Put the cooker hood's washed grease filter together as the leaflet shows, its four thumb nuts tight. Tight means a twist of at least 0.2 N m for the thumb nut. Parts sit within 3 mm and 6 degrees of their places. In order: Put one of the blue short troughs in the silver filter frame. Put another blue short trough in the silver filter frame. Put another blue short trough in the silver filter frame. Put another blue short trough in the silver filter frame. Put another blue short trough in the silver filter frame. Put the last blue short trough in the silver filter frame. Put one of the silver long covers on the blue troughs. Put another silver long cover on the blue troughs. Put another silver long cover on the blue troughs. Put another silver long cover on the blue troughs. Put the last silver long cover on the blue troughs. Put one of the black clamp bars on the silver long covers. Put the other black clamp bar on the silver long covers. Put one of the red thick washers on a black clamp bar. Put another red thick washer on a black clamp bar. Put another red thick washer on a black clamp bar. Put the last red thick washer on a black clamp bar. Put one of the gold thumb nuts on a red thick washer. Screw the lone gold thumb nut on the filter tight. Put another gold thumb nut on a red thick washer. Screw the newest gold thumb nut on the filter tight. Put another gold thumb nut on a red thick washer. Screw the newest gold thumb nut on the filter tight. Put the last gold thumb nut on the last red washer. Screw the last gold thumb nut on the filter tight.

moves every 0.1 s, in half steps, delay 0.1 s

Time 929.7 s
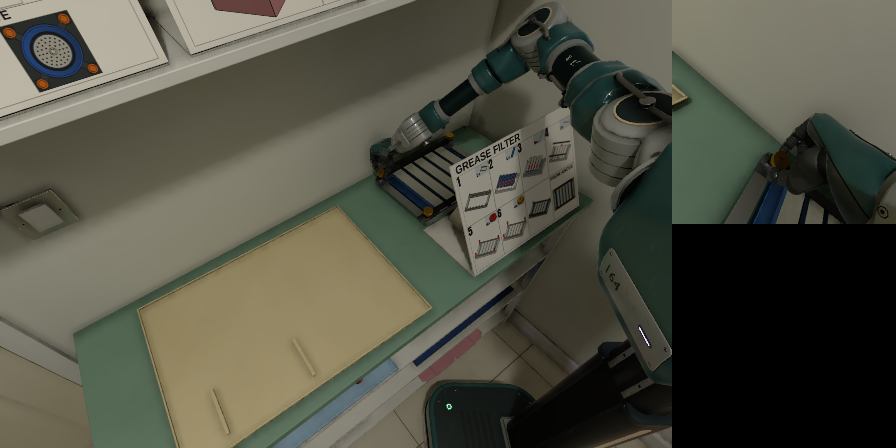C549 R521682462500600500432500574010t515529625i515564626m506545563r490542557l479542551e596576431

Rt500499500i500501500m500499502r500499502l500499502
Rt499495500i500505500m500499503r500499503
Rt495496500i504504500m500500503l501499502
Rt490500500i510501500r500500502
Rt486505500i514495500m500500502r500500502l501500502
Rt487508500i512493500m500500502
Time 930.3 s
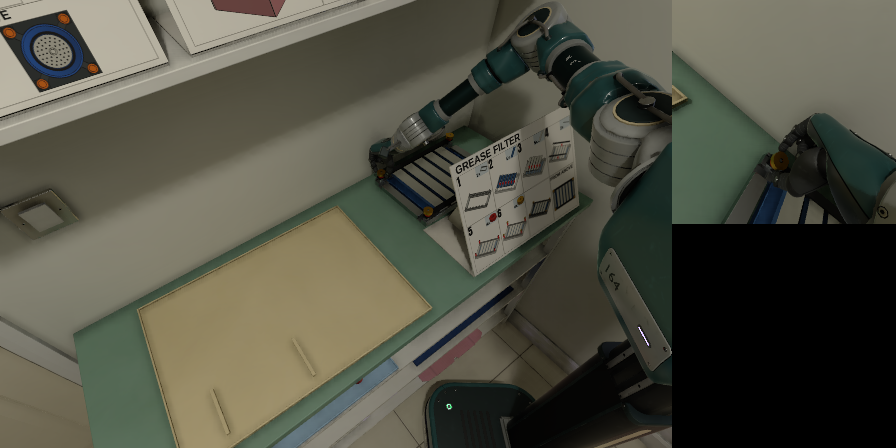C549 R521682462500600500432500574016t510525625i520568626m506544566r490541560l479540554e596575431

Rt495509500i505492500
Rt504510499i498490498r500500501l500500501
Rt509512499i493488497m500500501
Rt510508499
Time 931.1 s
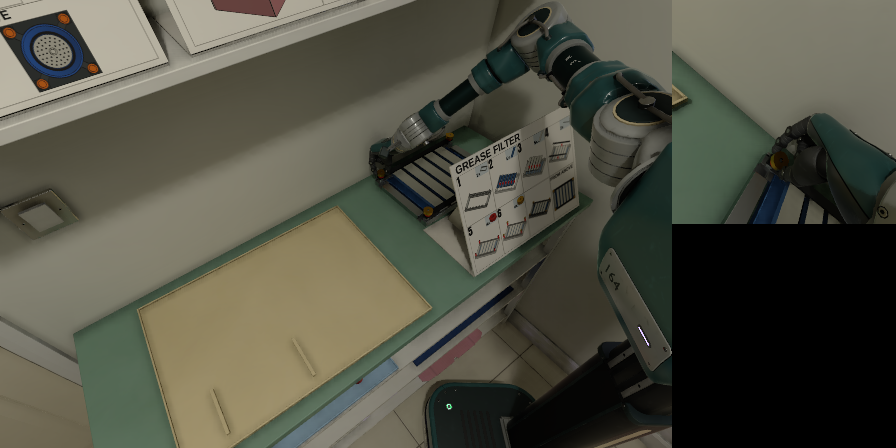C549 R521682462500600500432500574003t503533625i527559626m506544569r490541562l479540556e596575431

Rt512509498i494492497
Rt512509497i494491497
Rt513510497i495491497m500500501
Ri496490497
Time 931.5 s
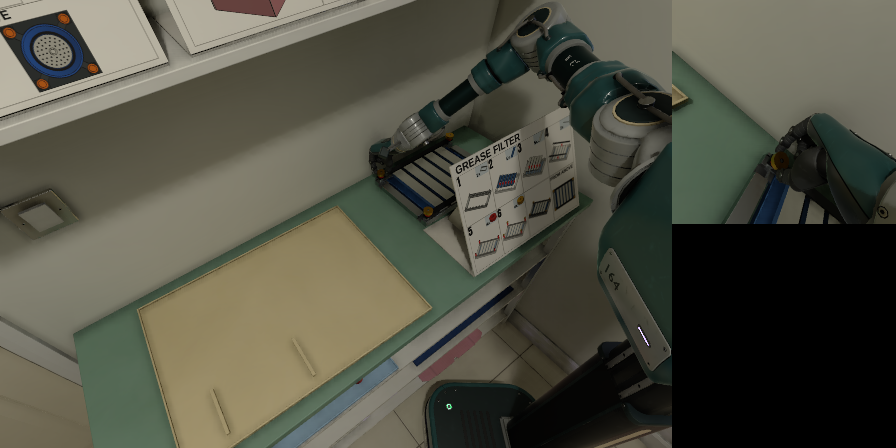C549 R521682462500600500432500574008t506530625i521562626m506544569r490541563l479540557e596576431

Rt508511497i498490497
Rt506507498i499495498
Rt505499500i499503500
Rt505496500i499506500
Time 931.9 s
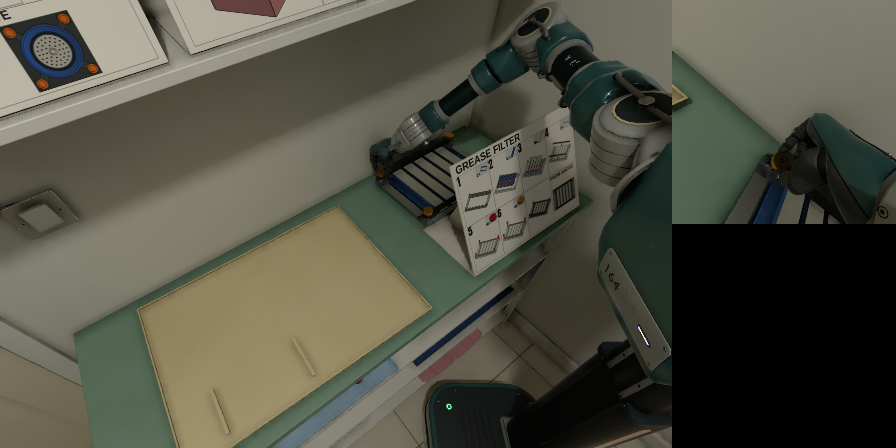C549 R521682462500600500432500573010t510528625i516563626m506544570r490541563l479540557e596576431

hold
hold
hold
hold
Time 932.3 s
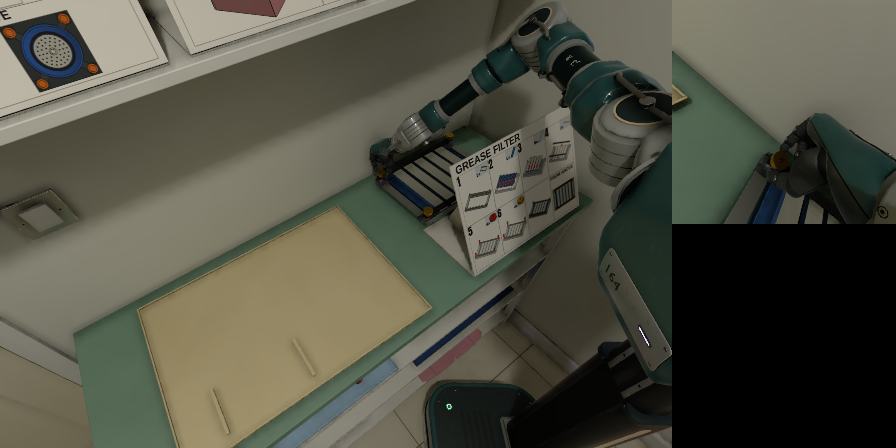C549 R521682462500600500432500574017t515524625i515569626m506544570r490541563l479540557e596575431

hold
Rm500500502r500500502l500499501
Rr500499503l500499503
Rt500503500i500497500m500499504
Rt500506500i500493500
R502502498
Rt500501500i501492500
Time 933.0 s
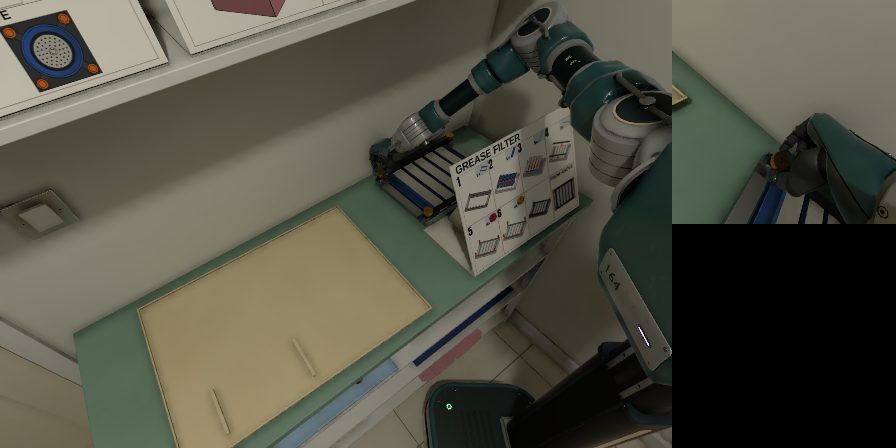C549 R521682462500600500432500574013t515527625i515567626m506543574r491540566l479539560e596576431

Rt500508498i501490497m500500499
Rt501520493i503480492m500500497r499500498l500500498
Rt503531488i505471486r500500497
Rt504533487i506470486m500500497r500500497l500500497
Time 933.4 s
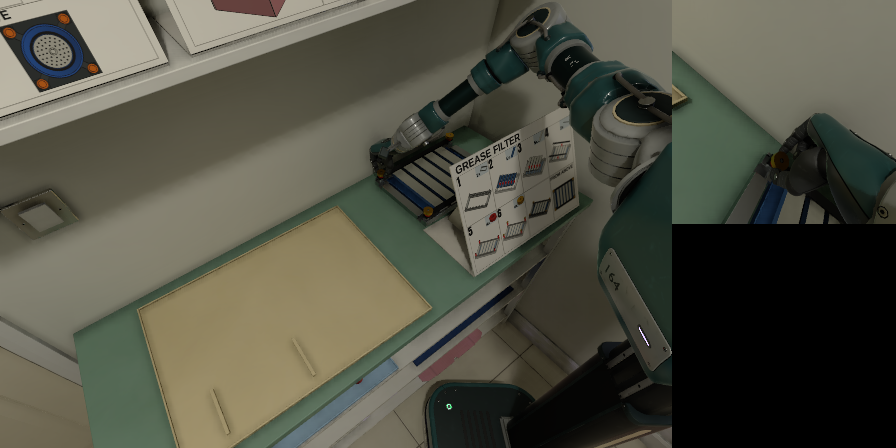C549 R521683462500600500432500574010t515528624i515562625m506543573r490540565l479539559e596576431

Rt504532487m500500497r500500497
Rm500500497r500500497l501500498
Rm500500497r500500497l501501498
Rm500500497r500500497l501501498
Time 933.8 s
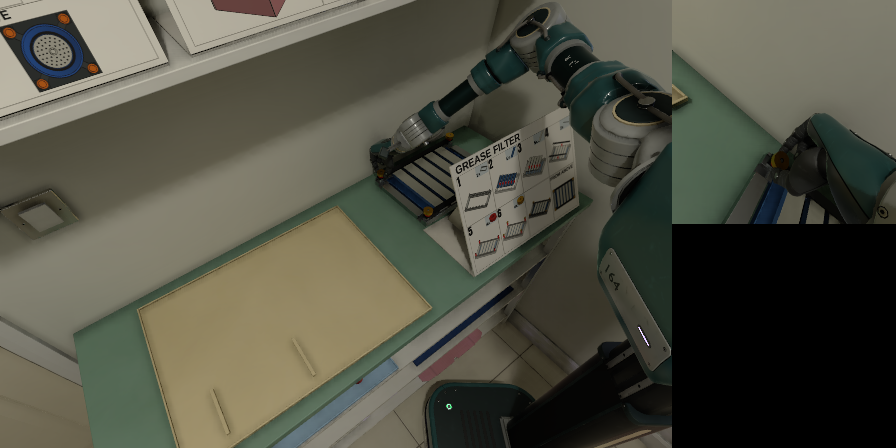C549 R521683462500600500432500574009t514529624i515562625m506543569r490540561l479539556e596576431

R504498498500504500500m500500497l500500498
R504498498500510500500m500500497r500501497l500500498
R502500498500514500500
R502500498502514500500t505531488m500500497l500501498
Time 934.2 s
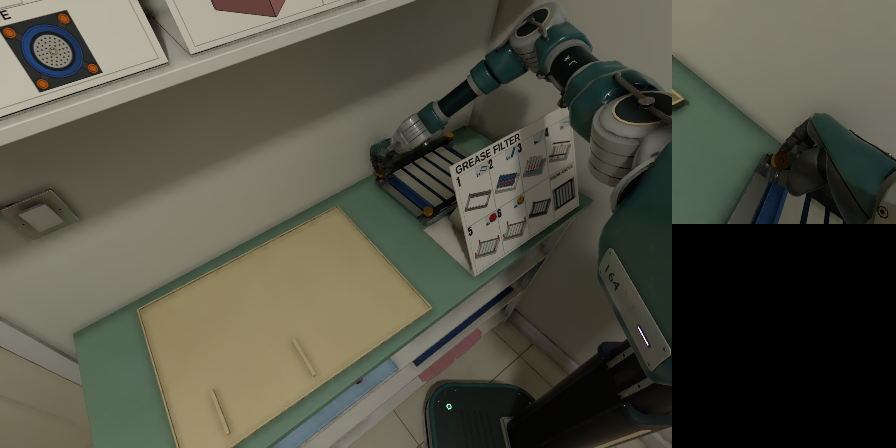C549 R521683462500600500436500577009t514529624i515562625m507544566r490541558l479540553e595576431

R504500498502514500500
R504500498500516500500m500501498r499501499
R504500498500516500500
R504500498500514500500t507531488r499502499l500501499
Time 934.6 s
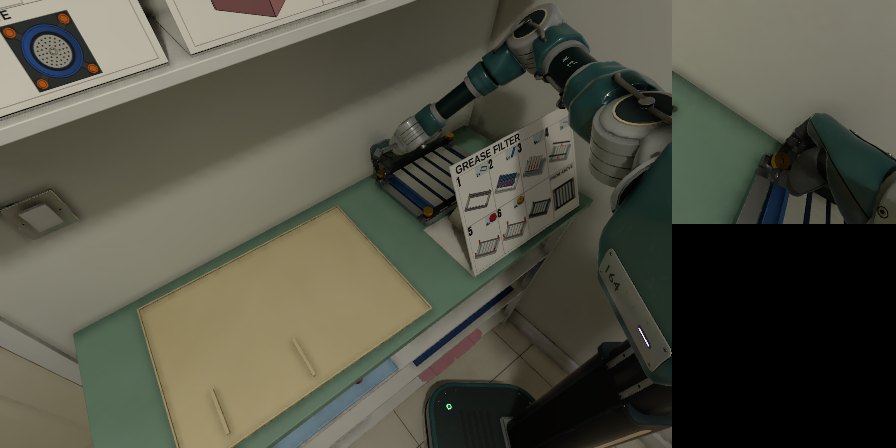C549 R521683462500600500444500583009t513529624i515562625m507544563r490541557l479541552e594576431

R504500498500514500500
R504500498500516500500
R504498498500516500500
R504498496500514500500
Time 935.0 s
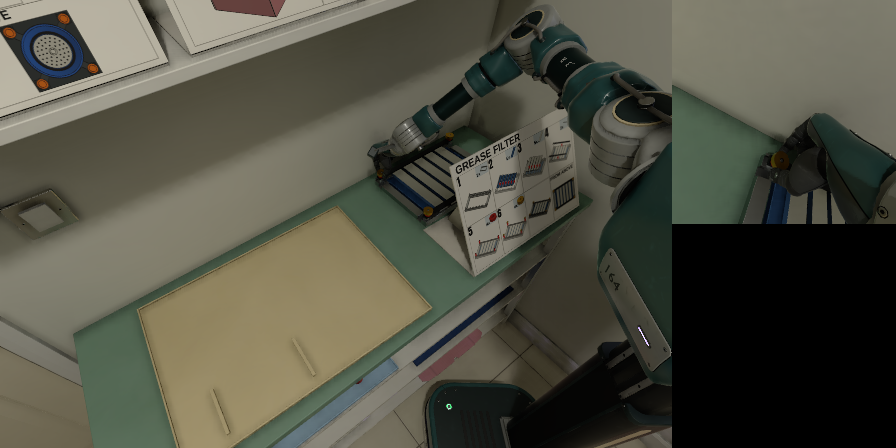C549 R521683462500600500453500588010t515529624i515562625m507545563r490543556l478542551e593577431

R504498496500514500500
R504498496500514500500
R502498496500514500500
R502498496500514500500
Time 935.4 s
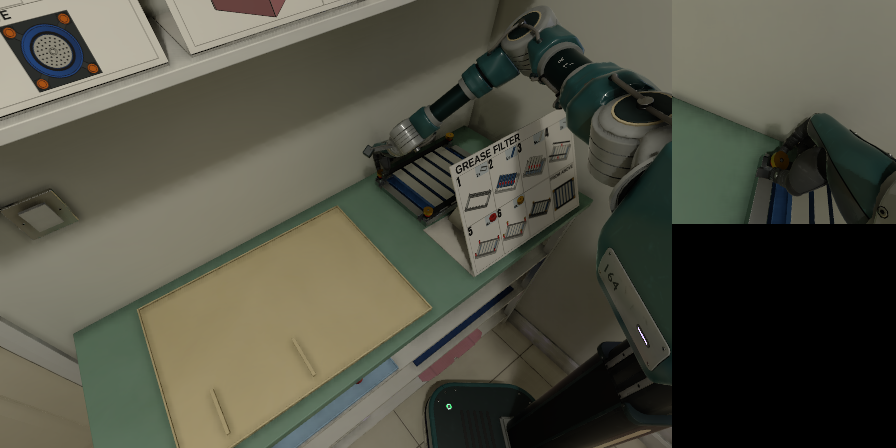C549 R521683462500600500462500593010t515529624i515562625m507545563r490543556l478542551e592577431

R502498496500516500500
R502498498500516500500
R502498496500514500500
R502498496500514500500
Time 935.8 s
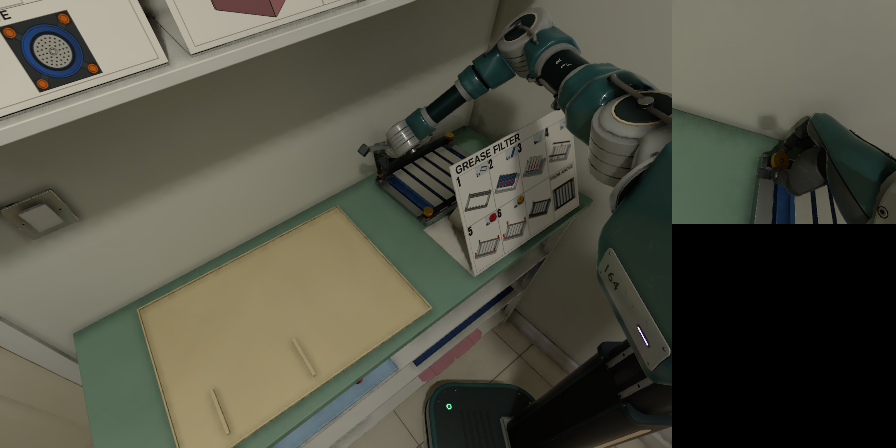C549 R521683463500600500473500596010t515529624i515562625m507545563r490543556l478542551e590578431

R502498496500514500500
R502498496500514500500
R502498498500516500500
R502498498500516500500
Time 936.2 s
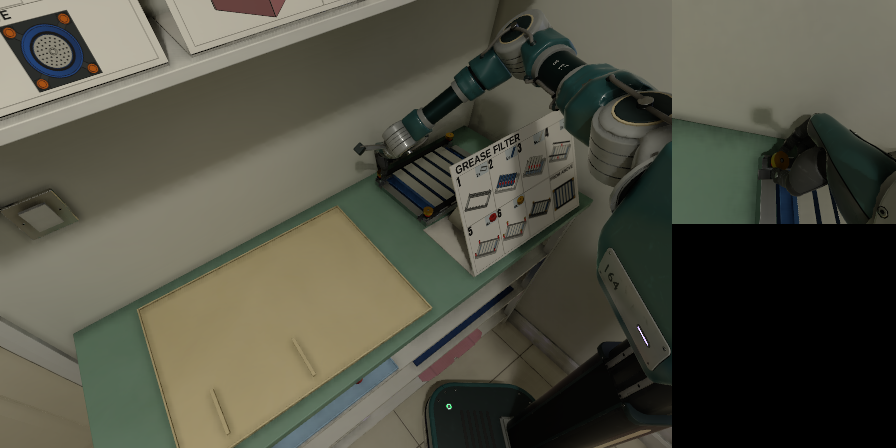C549 R521683462500600500482500598010t514529624i515562625m507545563r490543556l478542551e588578431

R502498498500514500500
R502498498500514500500
R502498498502514500500
R502498498502516500500
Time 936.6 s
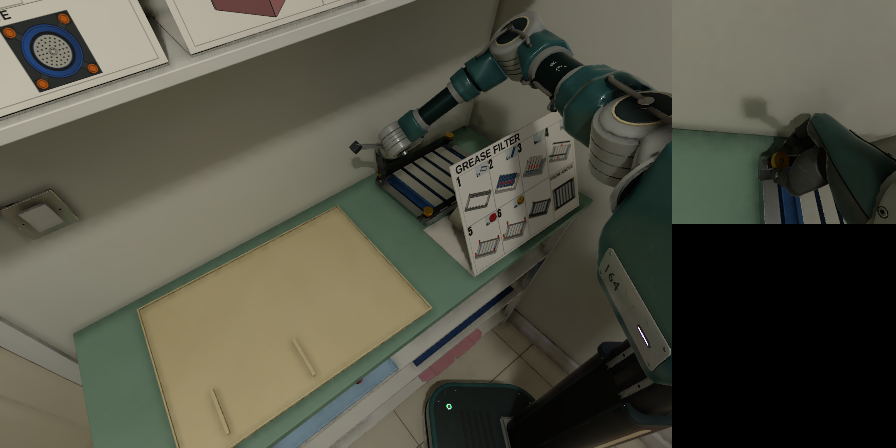C549 R521683463500600500493500600010t514529624i515562625m507545563r490543556l478542551e586579431

R502498498500516500500t507532487
R502498498500514500500
R502498498500514500500
R502498498500516500500
